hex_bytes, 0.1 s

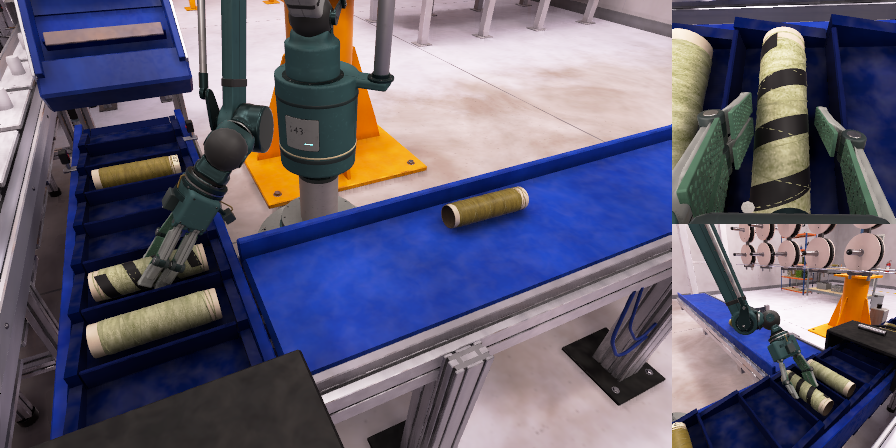R -385 643 655, -56 77 -31, -41 6 91, 82. Camera 684, 1 62 78, 100 -1 0

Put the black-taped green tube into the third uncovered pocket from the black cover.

82A80178B800800800802
